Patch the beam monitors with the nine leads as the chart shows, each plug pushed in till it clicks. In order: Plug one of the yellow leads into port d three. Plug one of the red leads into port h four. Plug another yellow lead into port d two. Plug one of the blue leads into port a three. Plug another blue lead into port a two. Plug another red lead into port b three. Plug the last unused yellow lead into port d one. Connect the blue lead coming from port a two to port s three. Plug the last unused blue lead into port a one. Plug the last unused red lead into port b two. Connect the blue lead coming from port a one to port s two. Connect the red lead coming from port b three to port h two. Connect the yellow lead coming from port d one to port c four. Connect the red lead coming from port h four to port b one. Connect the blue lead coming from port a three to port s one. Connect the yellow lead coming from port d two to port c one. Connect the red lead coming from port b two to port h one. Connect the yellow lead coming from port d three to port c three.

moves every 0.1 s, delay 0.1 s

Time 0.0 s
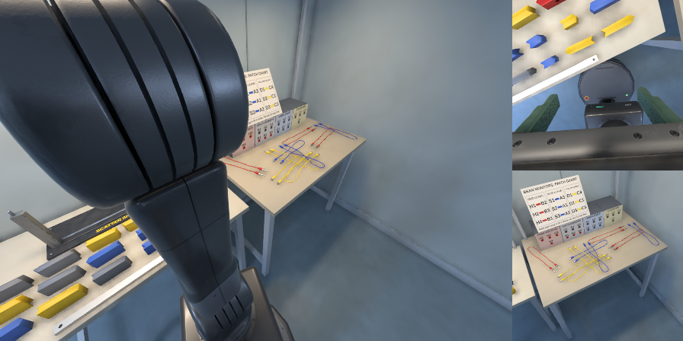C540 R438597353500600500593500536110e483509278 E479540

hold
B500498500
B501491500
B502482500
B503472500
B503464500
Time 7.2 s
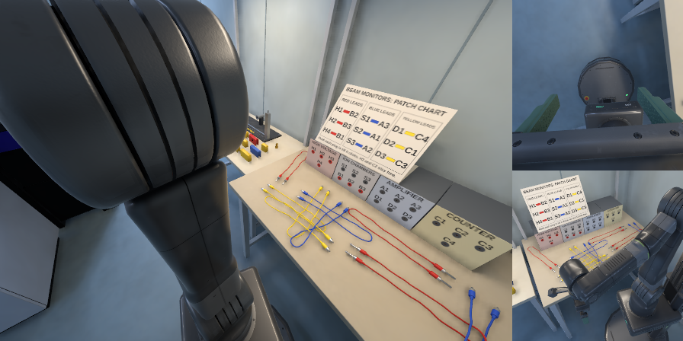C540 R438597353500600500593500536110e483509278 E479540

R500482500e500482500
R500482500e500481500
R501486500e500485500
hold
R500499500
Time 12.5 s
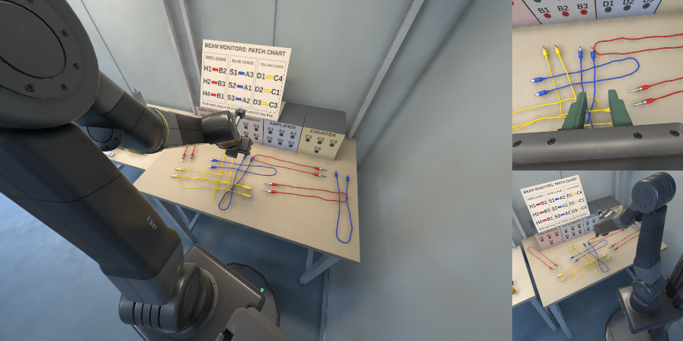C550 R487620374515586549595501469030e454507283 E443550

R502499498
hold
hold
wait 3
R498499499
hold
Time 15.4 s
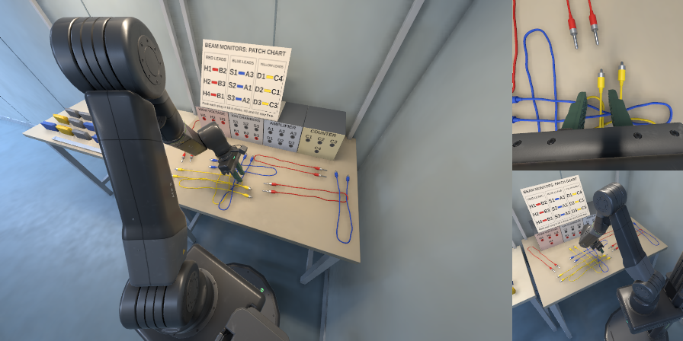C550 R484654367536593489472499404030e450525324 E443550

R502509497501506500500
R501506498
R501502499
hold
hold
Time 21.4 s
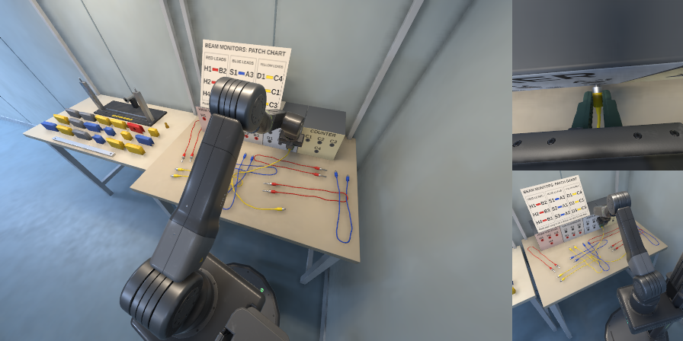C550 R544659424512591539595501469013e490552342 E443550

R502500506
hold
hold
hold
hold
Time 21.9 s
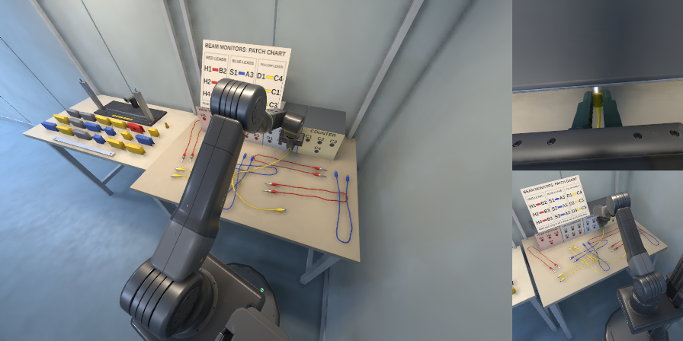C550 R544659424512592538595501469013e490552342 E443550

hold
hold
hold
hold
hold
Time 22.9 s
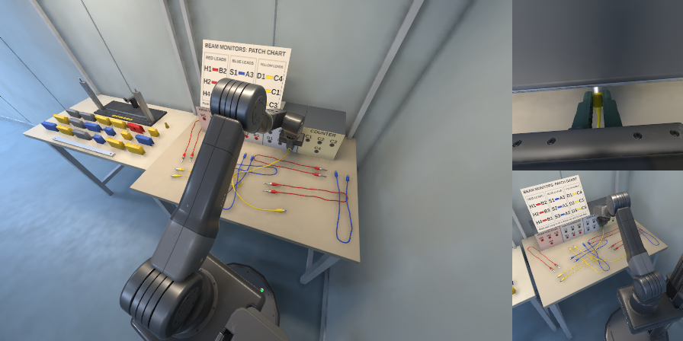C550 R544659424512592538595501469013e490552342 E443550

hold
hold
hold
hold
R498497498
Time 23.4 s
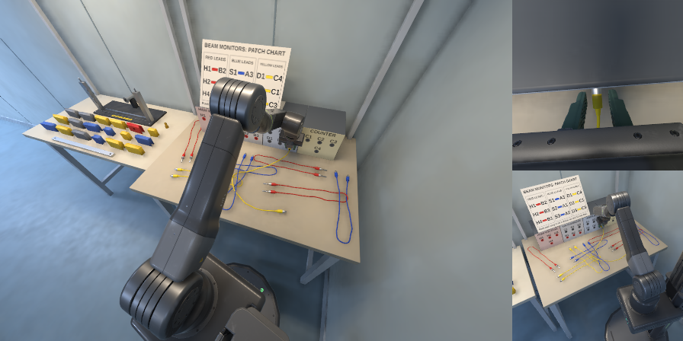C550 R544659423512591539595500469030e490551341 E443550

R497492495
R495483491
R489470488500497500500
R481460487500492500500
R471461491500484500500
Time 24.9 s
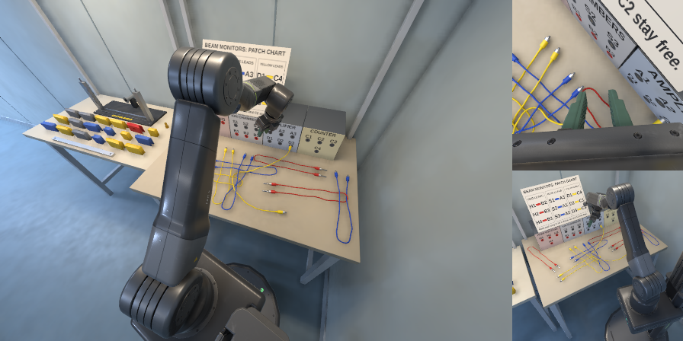C550 R503633420472591529572500569030e477535332 E443550

R464497500500470501500
R466498500500471501500
R466498500500471500500
R465498500500470500500
R465500499500470500500
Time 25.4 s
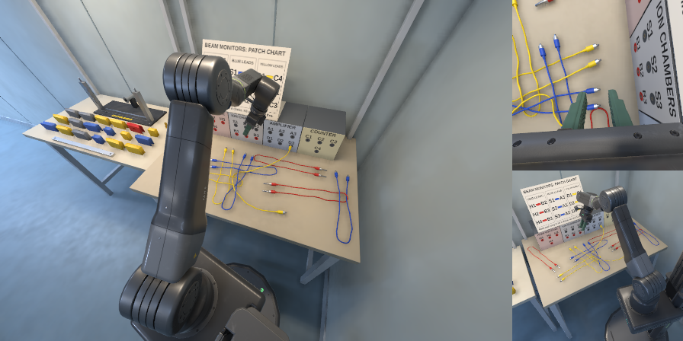C550 R484631420460591509523500597030e470540338 E443550

R467500500500470501500
R467500499500470501500
R467501499500471500500
R467501499500471500500
R468501500500470500500
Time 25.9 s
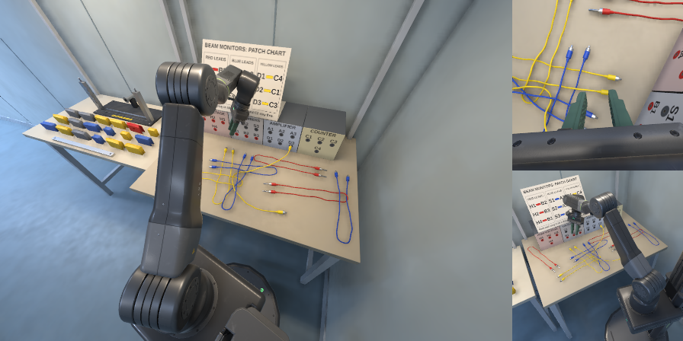C550 R466632420462591486467500594030e461546345 E443550

R469502500500470500500
R469503500500471501500
R469503500500471501500
R469504500500470500500
R470505501500470500500
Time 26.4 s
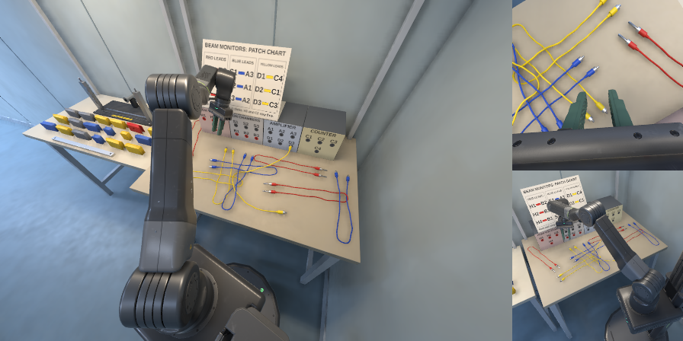C550 R449634421475591467421500561030e448555352 E443550

R470506501500471500500
R470508501500471500500
R466512501500472500500
R462516502500475500500
R460523502500482500500
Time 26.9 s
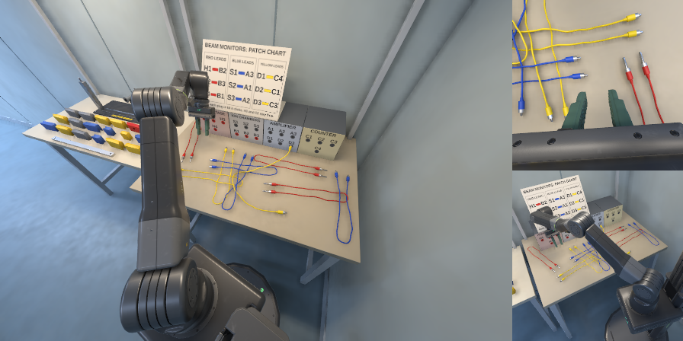C550 R431639422496591459401500511030e432565356 E443550

R461529500500491500500
R470530497501497501500
R481528495501499501500
R492521494
R497514494
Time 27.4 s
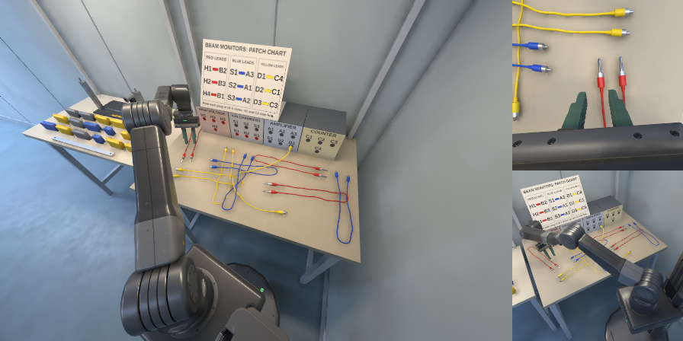C550 R415654422501591459400500497030e423574357 E443550

R499505496
hold
hold
R501499499
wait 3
R502499498
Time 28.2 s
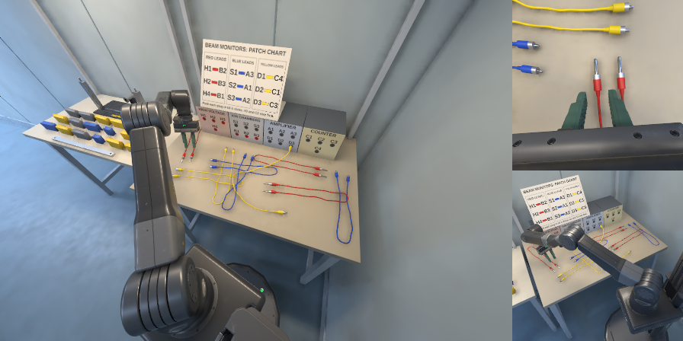C550 R415657421501591459400500497030e423573357 E443550

hold
R501498499
hold
hold
R500504496500500500496
R501510493
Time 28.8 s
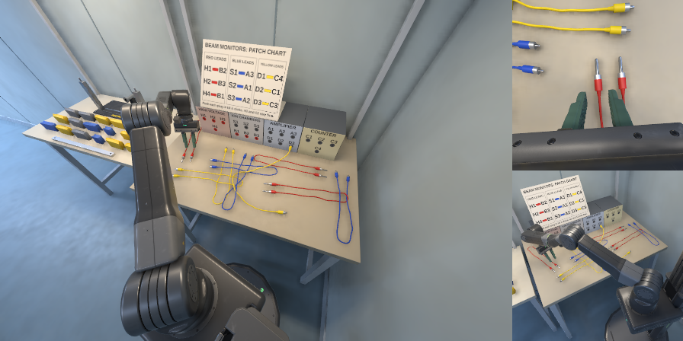C550 R415657421501591459400500497030e423573357 E443550

R501514490
R501515490
R501514491
R501512493
R500508495
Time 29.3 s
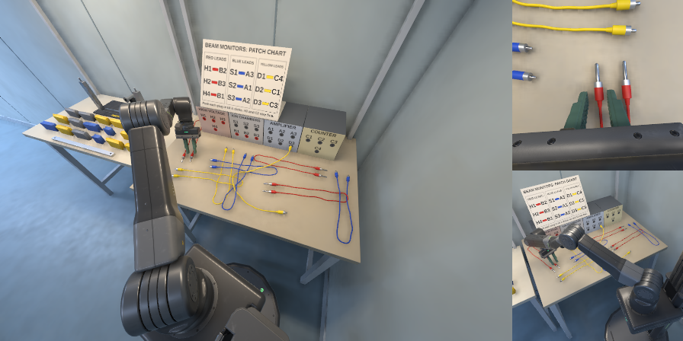C550 R416665417501591459400500497026e423572357 E443550

R500505496500500500474
hold
hold
hold
hold
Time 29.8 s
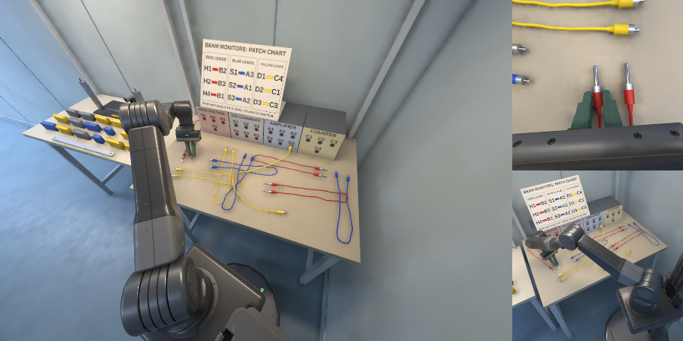C550 R416667416501591459400500497013e423572357 E443550

hold
R500498499
R500492502
R501485505501502500500
R501481507500508500500
R500481507500515500500
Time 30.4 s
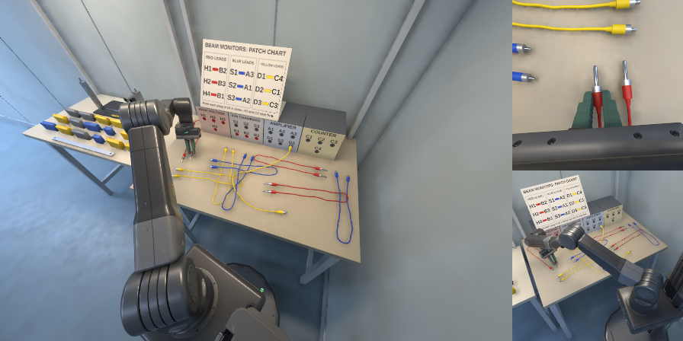C550 R416662418499591459400500503012e424572357 E443550

R499484506500522500500
R499487504500527500500
R500489504500529500500
R500491504500530500500
R500491504500530500500
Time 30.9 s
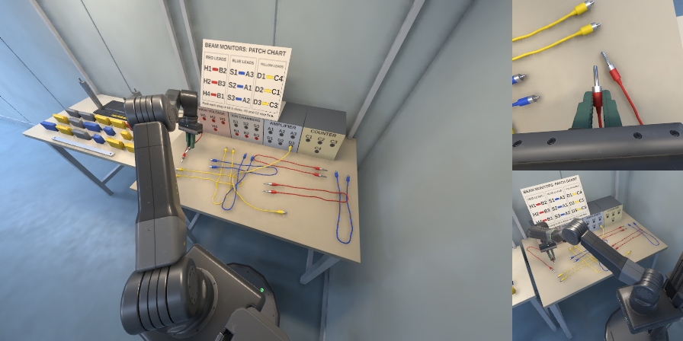C550 R415656421480591464414500550012e430567356 E443550

R500491504501530500500
R501491505501529500500
R503491506500529500500
R503491506500530500500
R503492506500530500500
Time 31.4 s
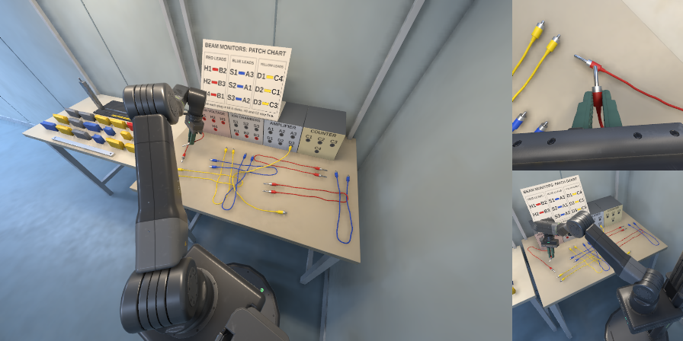C550 R416652425464591481454501589012e436557352 E443550

R505493506501529500500
R506494506501529500500
R507494506500529500500
R507495507500529500500
R508496508500530500500
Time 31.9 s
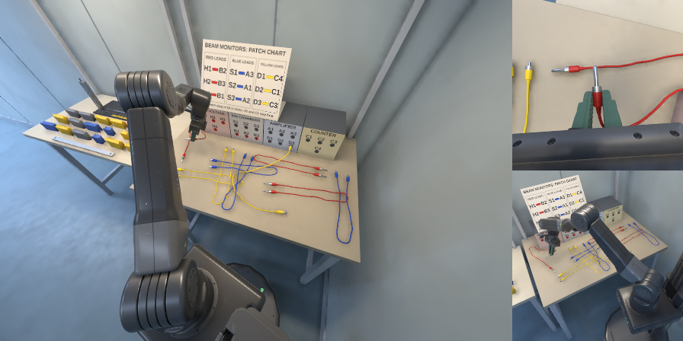C550 R419649429459591503509500600012e439548346 E443550

R509498508500530500500
R509499507501529500500
R509500507501529499500
R509500507500530499500
R509502506500530500500
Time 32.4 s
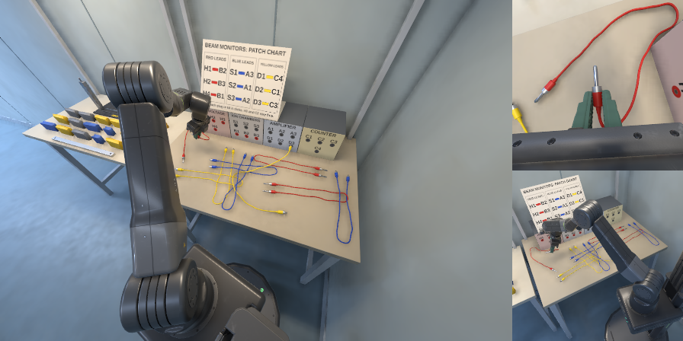C550 R424649434468591525561500579012e439543342 E443550

R508504505500530500500
R508505505500530500500
R508505505501529500500
R508505504501529500500
R508505504500530499500
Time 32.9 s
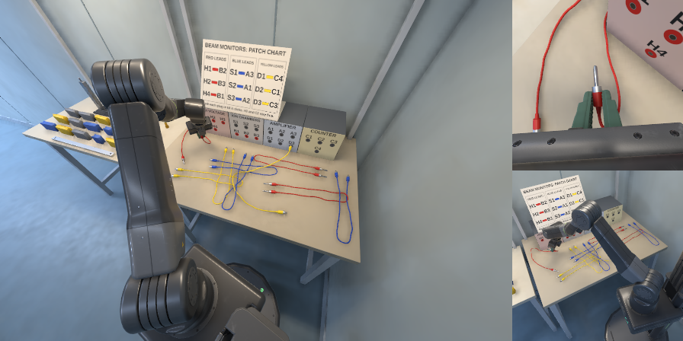C550 R428652438485591538594500535012e435542341 E443550

R509506504500530499500
R508506504500530500500
R508506503501529500500
R508506504501525500500
R507506506500521500500
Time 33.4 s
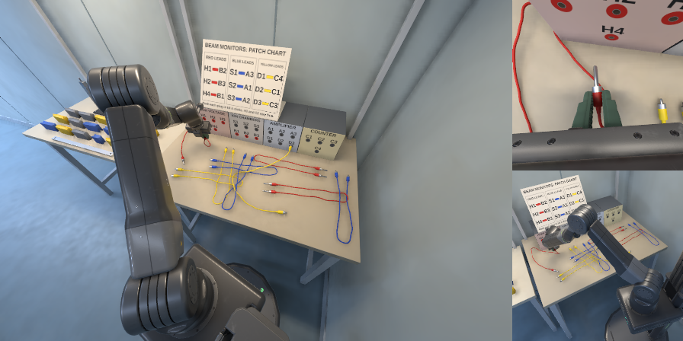C550 R433656440508591540598500482012e431546344 E443550

R508507511500514500500
R509507516501507500500
R509504515501503500500
R506501512
R503499506
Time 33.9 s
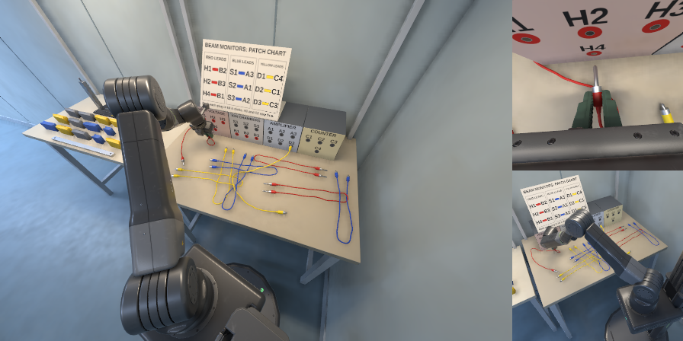C550 R436659448513591539595500468012e431554349 E443550

hold
hold
hold
hold
hold
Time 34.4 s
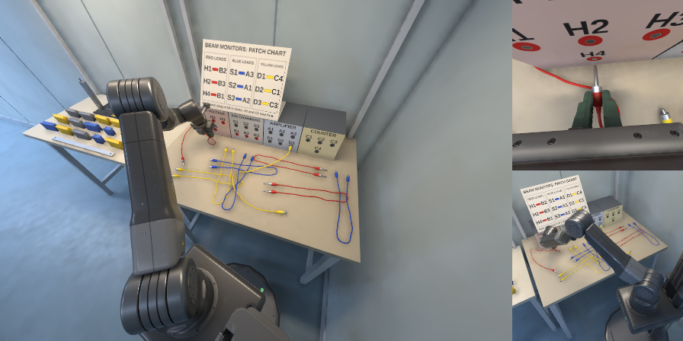C550 R437659448513591539595500468012e431554349 E443550

hold
hold
hold
hold
hold
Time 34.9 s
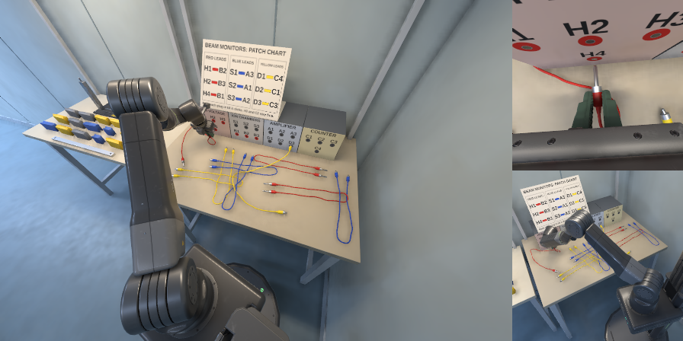C550 R437659448513591539595500468012e431554349 E443550

hold
hold
hold
hold
hold
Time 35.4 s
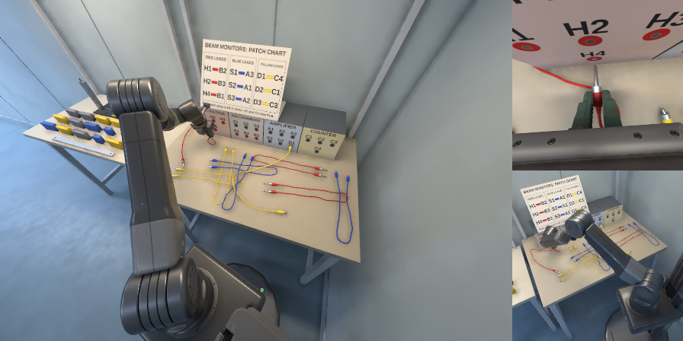C550 R437659448513591539595500468012e431554349 E443550

hold
hold
R501498502
R502498504500501500500
R502499504
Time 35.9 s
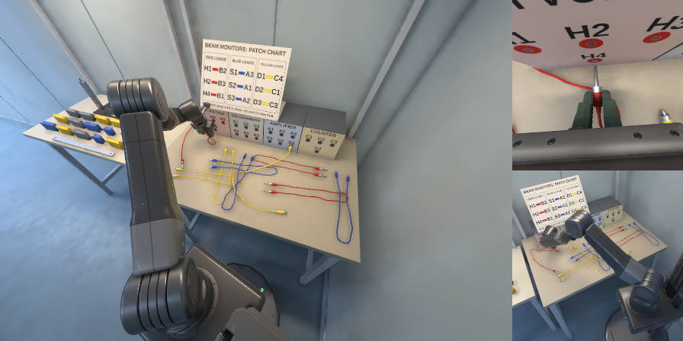C550 R437659450513591539595500468012e431555350 E443550

R502499504
R502498504
R502498504
R502498505
R502499504
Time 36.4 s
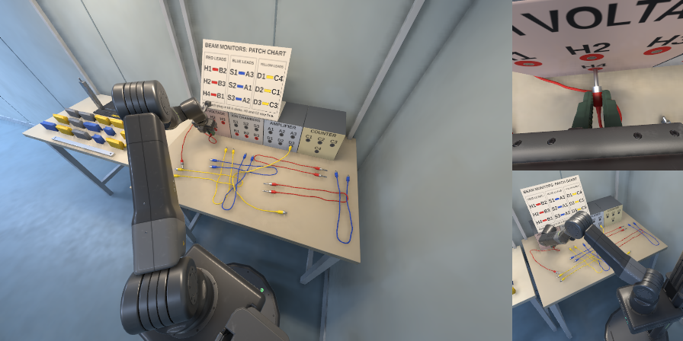C550 R438659453514591539595500467012e431557351 E443550

R502499504
R503499505
R503499506
R503499506
R502499505
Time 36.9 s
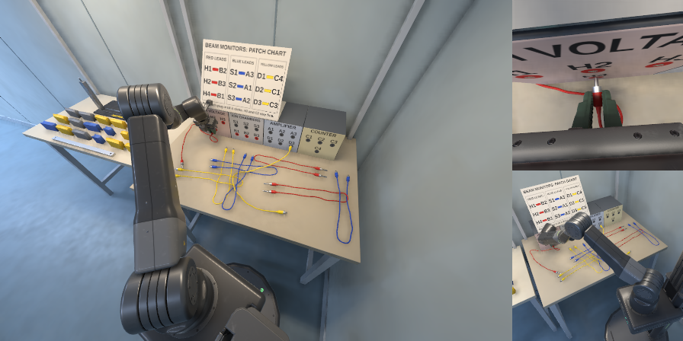C550 R439659455514591538595500468012e432559353 E443550

R503499506
R503499508
R504499509
R504499509
R504499508
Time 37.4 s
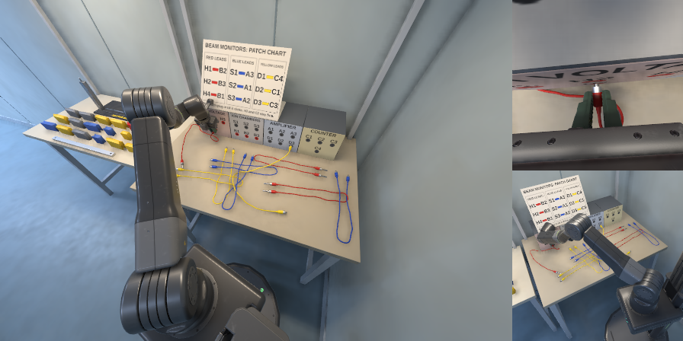C550 R440659458514592538595499467012e433562355 E443550

hold
hold
R501499501501500500500
R500499499501500500518
hold
hold
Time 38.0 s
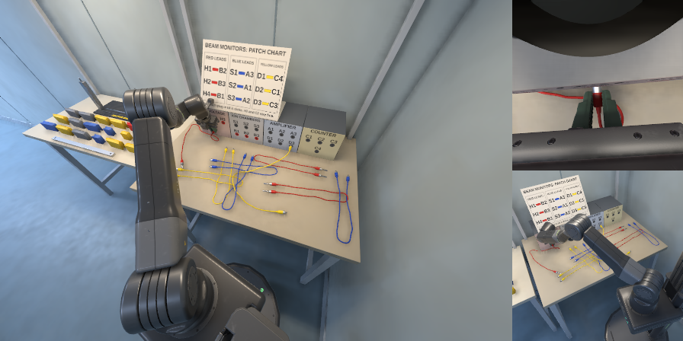C550 R440659458513592538595500468012e432562354 E443550

R501499499
hold
hold
R500497497
R498492494
